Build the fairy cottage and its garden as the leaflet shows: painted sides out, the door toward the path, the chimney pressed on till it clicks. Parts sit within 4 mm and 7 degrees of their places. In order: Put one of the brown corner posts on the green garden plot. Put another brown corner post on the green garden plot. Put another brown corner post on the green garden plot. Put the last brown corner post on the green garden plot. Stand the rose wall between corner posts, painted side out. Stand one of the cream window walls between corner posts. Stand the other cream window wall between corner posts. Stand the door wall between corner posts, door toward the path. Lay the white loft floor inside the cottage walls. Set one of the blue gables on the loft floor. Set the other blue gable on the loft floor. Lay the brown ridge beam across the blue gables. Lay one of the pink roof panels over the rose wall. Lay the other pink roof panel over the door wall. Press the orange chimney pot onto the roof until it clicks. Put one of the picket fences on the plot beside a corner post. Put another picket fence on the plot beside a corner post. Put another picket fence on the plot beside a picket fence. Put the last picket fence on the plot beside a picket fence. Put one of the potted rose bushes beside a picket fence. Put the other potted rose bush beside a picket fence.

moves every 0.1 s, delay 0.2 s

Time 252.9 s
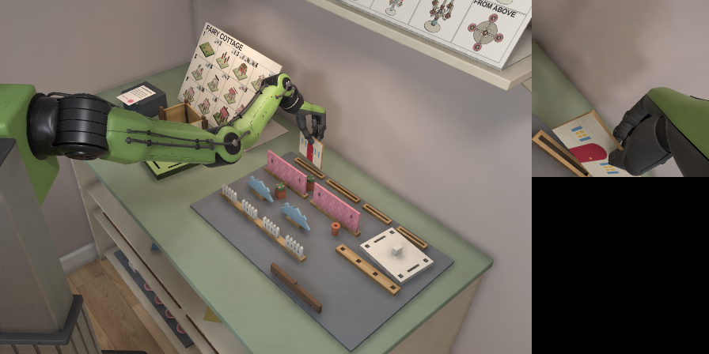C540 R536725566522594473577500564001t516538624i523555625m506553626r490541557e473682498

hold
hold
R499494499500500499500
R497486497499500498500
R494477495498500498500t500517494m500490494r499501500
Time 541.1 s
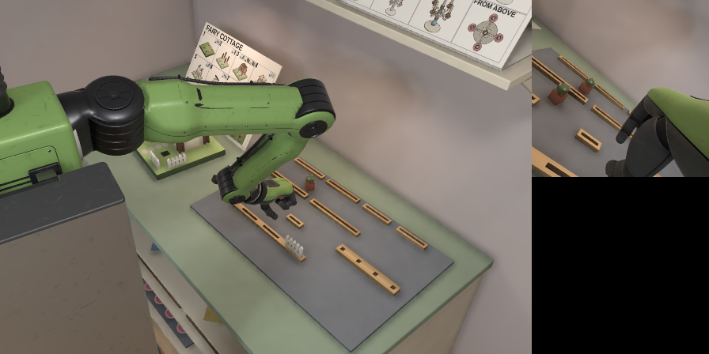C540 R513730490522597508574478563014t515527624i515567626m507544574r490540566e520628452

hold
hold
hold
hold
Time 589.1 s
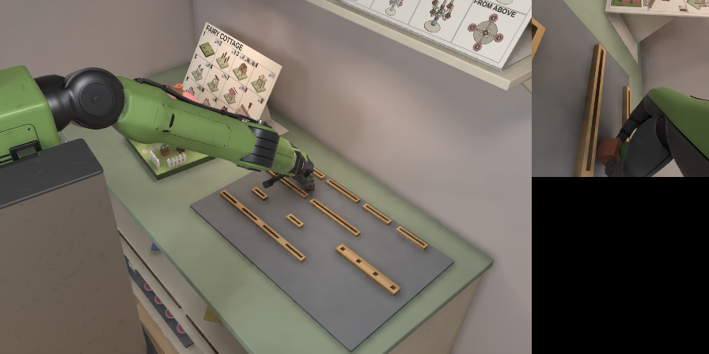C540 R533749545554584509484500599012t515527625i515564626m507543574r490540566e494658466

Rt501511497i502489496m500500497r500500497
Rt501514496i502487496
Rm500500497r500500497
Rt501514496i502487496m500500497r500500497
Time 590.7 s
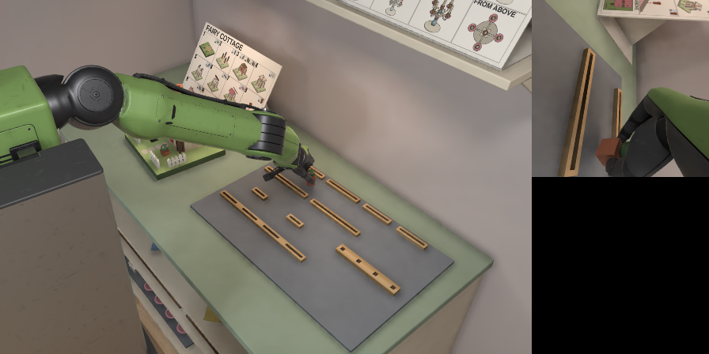C540 R533743545554584508484501599010t515529624i515562626m507545564r490542556e499650466

R500498500
hold
hold
R493501501
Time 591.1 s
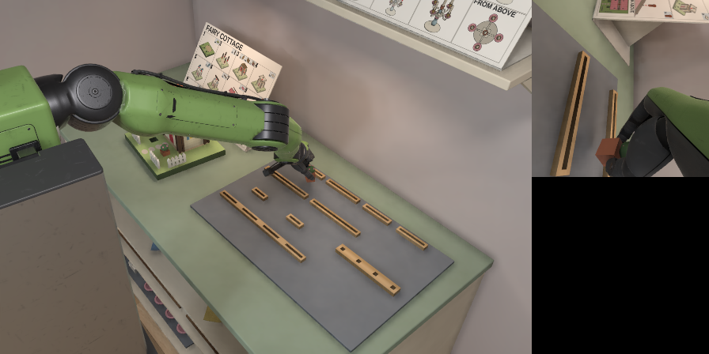C540 R533740545554584507484501599010t515529624i515562626m506545563r490544555e500647467

R484502503500499499500
R472502505499498498500
R463501506499497497500
R454499506499496496500
R449497505499496496500
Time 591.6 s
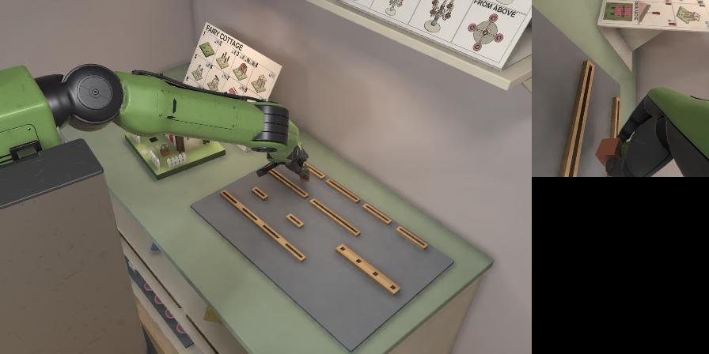C540 R527741546555583508483502598010t515529624i515562626m506545563r490544555e500647467

R447494503499496496500
R447490501499496496500
R448486498499496496500
R449483496499496496500
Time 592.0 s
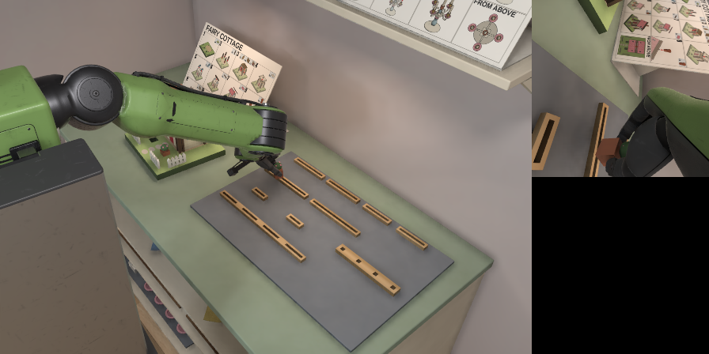C540 R506739549559580510477505597010t515529624i515562626m506545563r490544555e499650467

R451480494499496496500
R452478492499496496500
R456476489499496496500
R460475487498497496500
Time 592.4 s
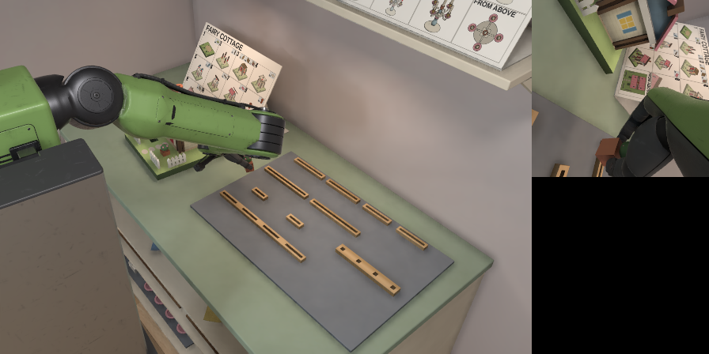C540 R485732547563576512472508596010t515529624i515562626m506545563r490544555e497652467

R466477488499497497500
R473480489499497497500
R482485491499498498500
R488489493499499499500
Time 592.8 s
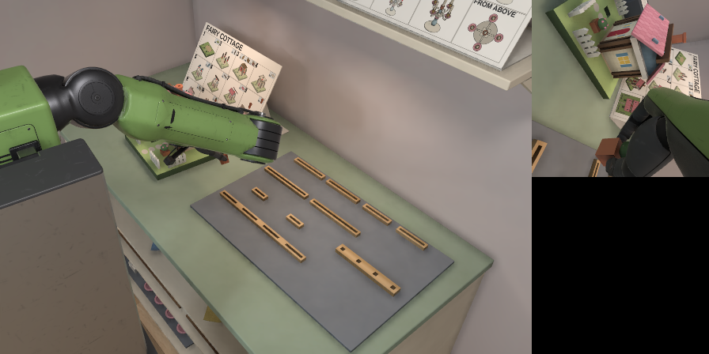C540 R468721543567573514468511594010t515529624i515562626m506545563r490544555e496655467

R494494496
hold
hold
hold
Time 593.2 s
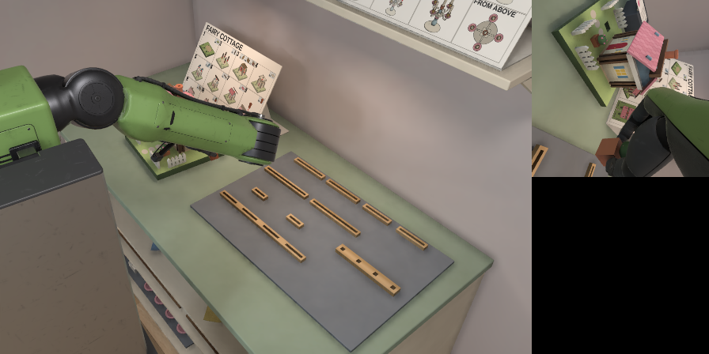C540 R462716540568572515466512593010t515529624i515562626m506545563r490544555e495656468

B503500505
R499500500 B512500518
B523501537
R496501504 B534502555
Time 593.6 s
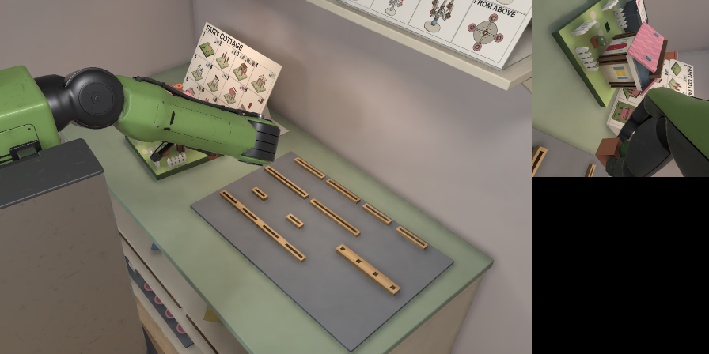C540 R461716541568572516465512593010t515529624i515562626m506545563r490544555e495656468

R495501505499500499500 B540503565
B541503565
B538502559
B530502547
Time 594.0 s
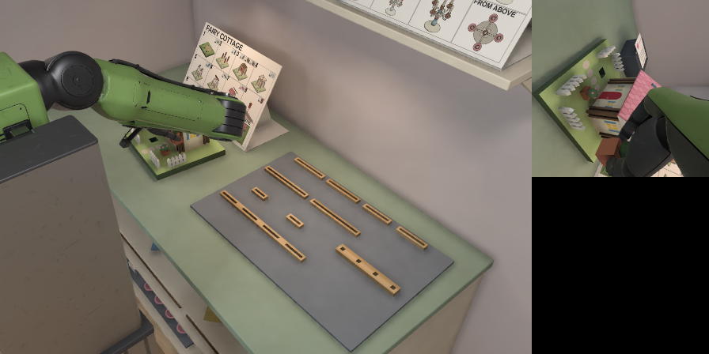C540 R429717561565572525452513586010t515529624i515562626m506545563r490544555e477657490

B518501530
R503499498
R505499498
Rt500512497
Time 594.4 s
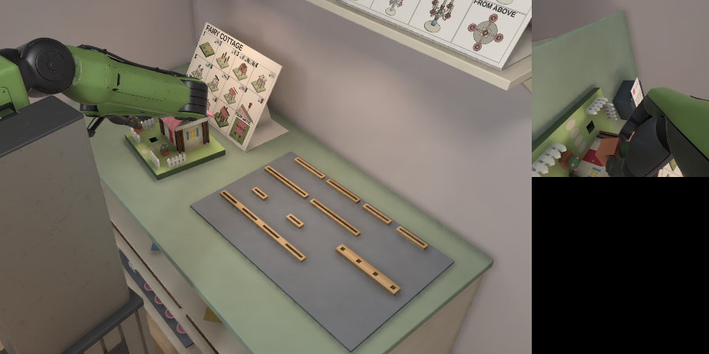C540 R403717572562572533442514580010t515529624i515562626m506545563r490544555e456658510

R501499499
hold
R498500501500500500500
hold
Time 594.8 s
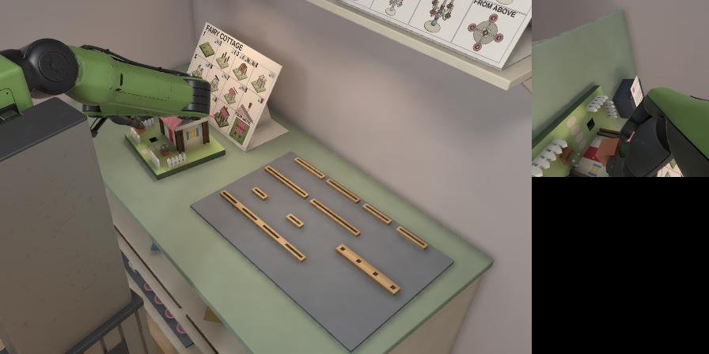C540 R405716571561572533442513580010t515529624i515562626m506545563r490544555e456657510

hold
hold
hold
R499503506500500501500
